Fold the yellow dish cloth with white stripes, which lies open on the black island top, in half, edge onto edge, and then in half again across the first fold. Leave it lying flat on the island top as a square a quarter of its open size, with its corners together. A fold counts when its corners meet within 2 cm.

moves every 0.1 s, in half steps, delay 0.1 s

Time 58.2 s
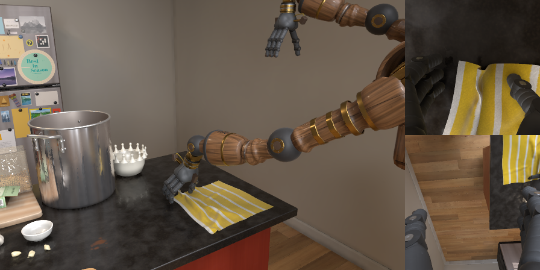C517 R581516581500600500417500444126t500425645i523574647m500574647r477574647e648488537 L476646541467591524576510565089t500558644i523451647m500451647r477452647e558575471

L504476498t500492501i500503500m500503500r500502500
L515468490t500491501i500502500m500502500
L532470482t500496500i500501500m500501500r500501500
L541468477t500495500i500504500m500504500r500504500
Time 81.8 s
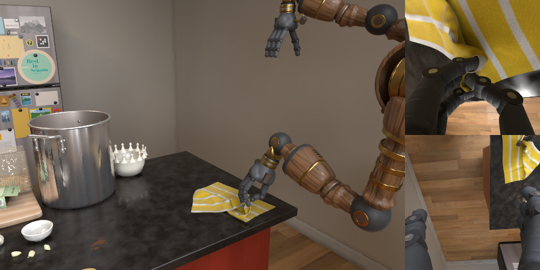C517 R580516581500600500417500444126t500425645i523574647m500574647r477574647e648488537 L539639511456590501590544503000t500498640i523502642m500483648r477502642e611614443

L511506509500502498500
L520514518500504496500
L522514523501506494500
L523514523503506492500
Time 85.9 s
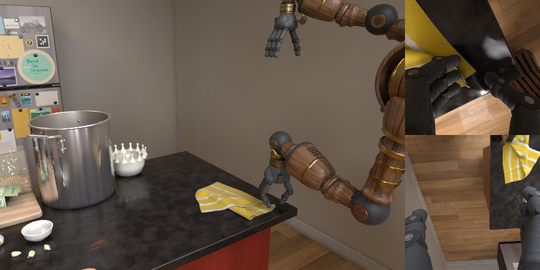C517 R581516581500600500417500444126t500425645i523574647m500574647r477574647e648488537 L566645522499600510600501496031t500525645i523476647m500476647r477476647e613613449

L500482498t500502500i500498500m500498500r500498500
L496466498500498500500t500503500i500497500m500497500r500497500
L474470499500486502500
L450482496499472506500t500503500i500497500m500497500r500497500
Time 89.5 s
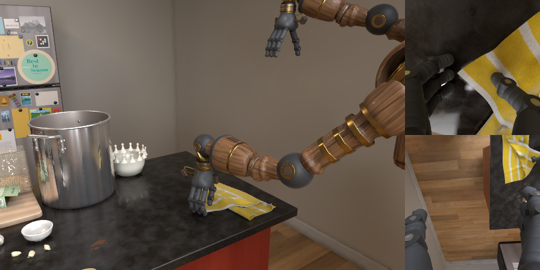C517 R581516581500600500417500444126t500425645i523574647m500574647r477574647e648488537 L501648518500600500554500584047t500532645i523467647m500467647r477467647e563589458

L507506507i500511498m500511498r500510498
L505504507t500484495i500512498m500512498r500511498
L505502507t500488497i500511499m500511499r500510499
L505502507
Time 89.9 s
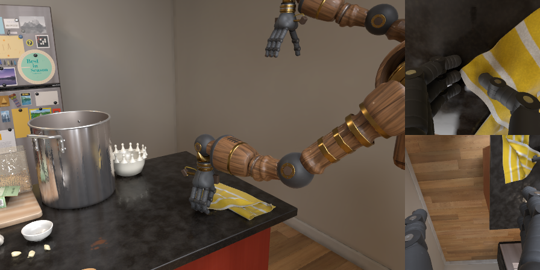C517 R581516581500600500417500444126t500425645i523574647m500574647r477574647e648488537 L502648519500600500554500584016t500514640i523479644m500480644r477480644e563589458

L505502505t500493499i500507499m500507499r500507499
L505500505t500498501i500504500m500504500r500504500
L505500507i500503501m500503501
L503500506t500502503r500501501
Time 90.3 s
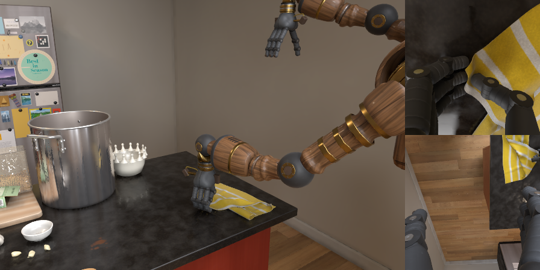C517 R581516581500600500417500444126t500425645i523574647m500574647r477574647e648488537 L503648520500600501554500584002t500507639i523487644m500487644r477487644e564589459

L504500504t500499501i500503500m500503500r500502500
L504502504t500499501m500503500r500502501
L504502504t500493498i500506499m500506499r500505499
L504502504r500505499
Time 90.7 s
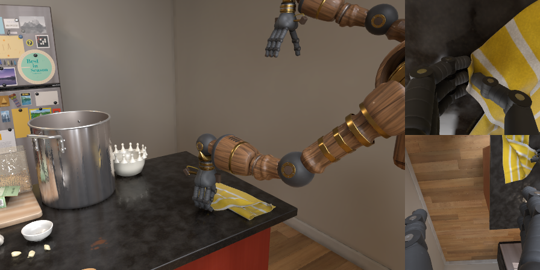C517 R581516581500600500417500444126t500425645i523574647m500574647r477574647e648488537 L503648521500600501554499584001t500507641i523489644m500489645r477489645e564589460

L504502504t500491496i500506499m500508498r500506498
L503502506t500490495i500505498m500510497r500506498
L505504507500500498500t500490495i500504499r500505499
L505504507i500503499
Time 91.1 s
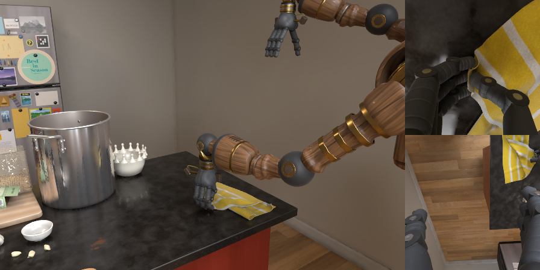C517 R581516581500600500417500444126t500425645i523574647m500574647r477574647e648488537 L504648522500600501554500584000t500504640i523496643m500487645r477495643e564589461

Lm500512497
Lt500491496i500502500
Lm500513496r500501500
Lt500491496
Lt500490495i500502500m500514496r500502500
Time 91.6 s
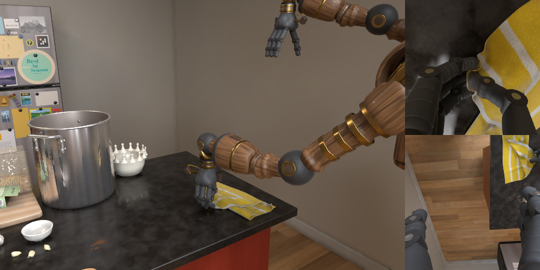C517 R581516581500600500417500444126t500425645i523574647m500574647r477574647e648488537 L504648523500600501554499584000t500503640i523499643m500487646r477498643e564589461

L502498504500498504500
L499482512501494512500
L496468520500492516500t500490495i500502500m500516495r500502500
L495458522496492514500m500516494
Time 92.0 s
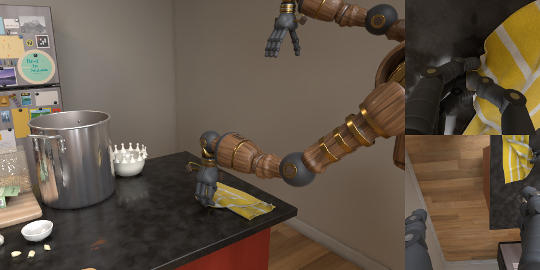C517 R580516581500600500417500444126t500425645i523574647m500574647r477574647e648488537 L504644525493600500551503586000t500501640i523500643m500486648r477499643e566590462

L497456524494492513500t500490495i500502499r500502499
L498456530496492514500m500517493r500502499
L500462534496492514500
L500466538498492516500
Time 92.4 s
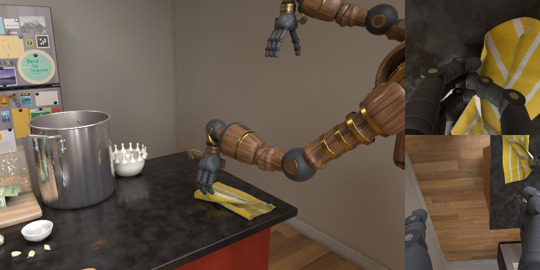C517 R581516581500600500417500444126t500425645i523574647m500574647r477574647e648488537 L503635532483598497544511589000t500501640i523502642m500486648r477501642e569587469

L503474541498492516500
L509480547498492514500
L512492550496492514500
L513506548496492514500
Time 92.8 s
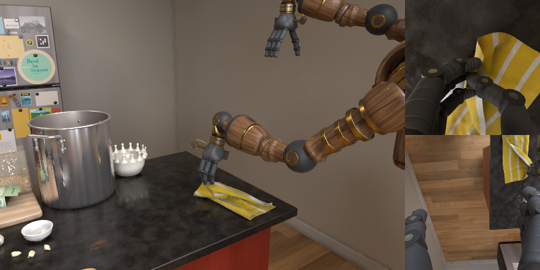C517 R581516581500600500417500444126t500425645i523574647m500574647r477574647e648488537 L504631541473596494537517591000t500501640i523502642m500486648r477502642e573584478

L513516544494492513500
L511522540495490511500
L510524533497492512500
L509524527496492514500
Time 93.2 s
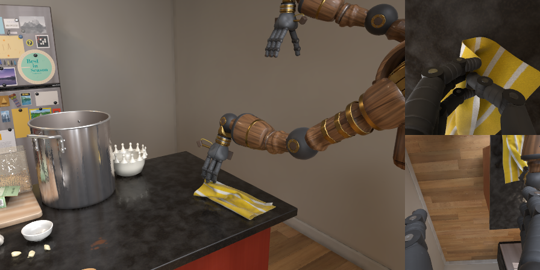C517 R581516581500600500417500444126t500425645i523574647m500574647r477574647e648488537 L506636550465593488529523593000t500501640i523502642m500486648r477502642e576577487

L506518519497494512500
hold
hold
L500500498
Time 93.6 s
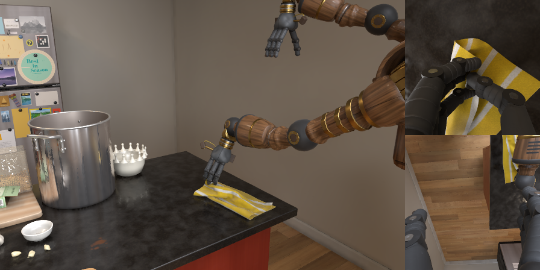C517 R581516581500600500417500444126t500425645i523574647m500574647r477574647e648488537 L507638553460591485525526593000t500501640i523502642m500486648r477502642e577574490

hold
L504502504504498502500
L509508513509498505500
L512514520513498508500
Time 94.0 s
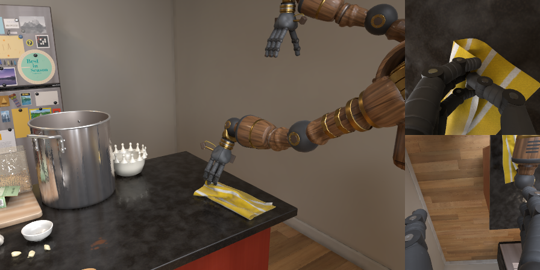C517 R580516581500600500417500444126t500425645i523574647m500574647r477574647e648488537 L508639554459590488524523594000t500501640i523502642m500486648r477501642e578576490

L512514521513496508500
L514514522513496508500
L513512524513496508500
L513510524511496505500
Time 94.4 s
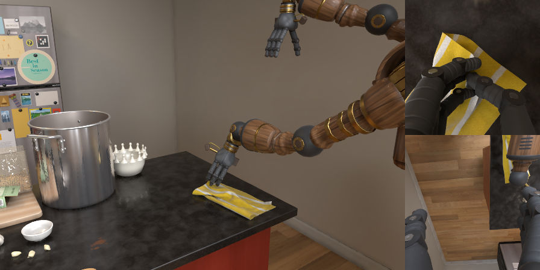C517 R581516581500600500417500444126t500425645i523574647m500574647r477574647e648488537 L510642559454589496520515597000t500501640i523502642m500486648r477501642e582579489

L514508522508496503500
L510506515504496502500
hold
L500498500502500500500
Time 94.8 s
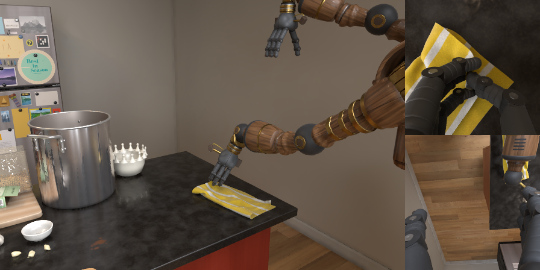C517 R581516581500600500417500444126t500425645i523574647m500574647r477574647e648488537 L512644563452588498517512598000t500501640i523502642m500486648r477501642e583577491

hold
hold
hold
L507502507504500502500
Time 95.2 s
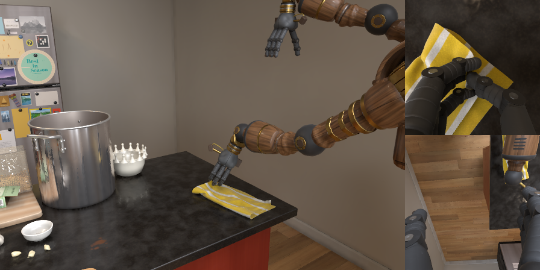C517 R581516581500600500417500444126t500425645i523574647m500574647r477574647e648488537 L512643563453588499518511598000t500501640i523502642m500486648r477501642e583578491

L514504514507498505500
L518504514507496505500
L516504514506498503500
L511502509
